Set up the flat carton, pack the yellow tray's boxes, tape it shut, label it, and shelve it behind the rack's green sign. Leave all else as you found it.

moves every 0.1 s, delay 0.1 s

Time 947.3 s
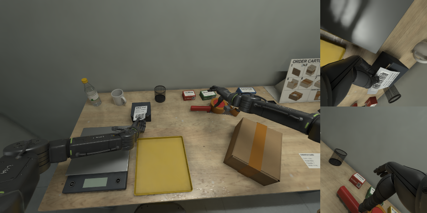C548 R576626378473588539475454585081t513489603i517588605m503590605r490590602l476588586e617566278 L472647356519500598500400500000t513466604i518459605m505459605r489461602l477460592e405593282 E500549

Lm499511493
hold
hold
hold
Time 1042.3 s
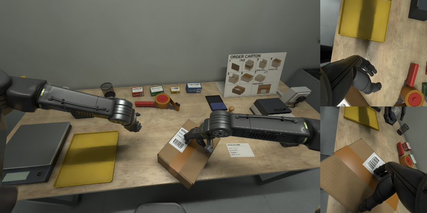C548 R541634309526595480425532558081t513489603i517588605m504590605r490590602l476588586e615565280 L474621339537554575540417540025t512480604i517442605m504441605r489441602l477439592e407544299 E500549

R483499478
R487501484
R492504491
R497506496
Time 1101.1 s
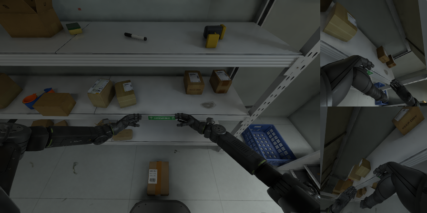C548 R525638348400501499499531595075t512496604i517583605m503583605r490584602l477582589e598609261 L473638347600500501501469405075t513505605i517418605m503417605r489417602l477418589e398577286 E500549

hold
hold
R500501499 L500501499
R500504499e499504501 L500503499e501504501
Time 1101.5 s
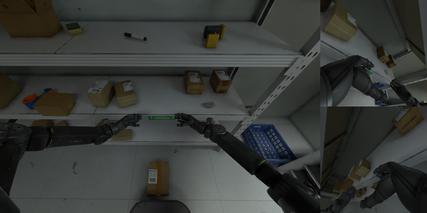C548 R525638348400501499499531595075t512496604i517583605m503583605r490584602l477582589e598609261 L473638347600500501501469405075t513505605i517418605m503417605r489417602l477418589e398577286 E500549

R500507499e499508501 L500507499e501508501
R500511499e500513501 L500511499e500513501
R500515499e500517501 L500515499e501517501
R500520499e500521501 L500520499e501521501
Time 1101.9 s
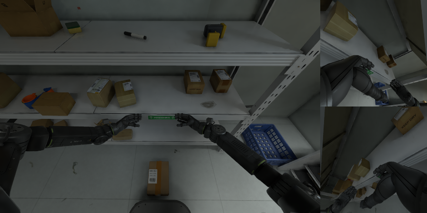C548 R525638348400501499499531595075t512496604i517583605m503583605r490584602l477582589e598610261 L473638347600500501501469405075t513505605i517418605m503417605r489417602l477418589e398578286 E500549

R500524499e499524501 L500524499e501525501
R500528499e498527501 L500528499e502528501
R500531499e496530501 L501531499e503531501
R500532500e496530500 L501532499e503531501
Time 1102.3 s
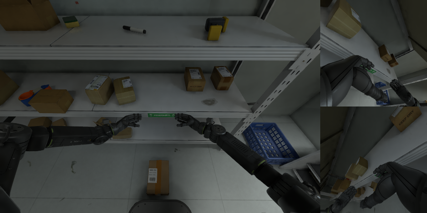C548 R525638348400501499499531595075t512496604i517583605m503583605r490584602l477582589e597611261 L473638347600500501501469405075t513505605i517418605m503417605r489417602l477418589e399579286 E500549

R501531500e497530501 L500530500e503531501
R501528499e499528501 L500528500e501529501
R500526499e500527501 L500526499e501528501
R500526499e500527501 L500526499e501527501
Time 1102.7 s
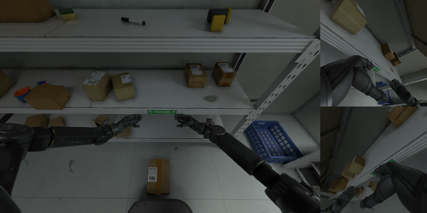C548 R525639348400501499499531595075t512496604i517583605m503583605r490584602l477582589e597611261 L473639347600500501501469405075t513505605i517418605m503417605r489417602l477418589e399580286 E500549

R500526499e499528501 L500526499e501527501
R500527499e499528501 L500527499e501528501
R500526499e499528501 L500527499e501528500
R500527499e499528501 L500527499e501528501
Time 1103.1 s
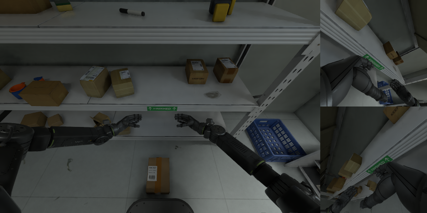C548 R525639348400501499499531595075t512496604i517583605m503583605r490584602l477582589e597611261 L473639347600500501501469405075t513505605i517418605m503417605r489417602l477418589e399580286 E500549

R500526499e500528501 L500526499e501528501
R500528499e499528501 L500527499e501529501
R500527499e499528501 L501527499e501528500
R500527500e499527501 L500527499e501528500
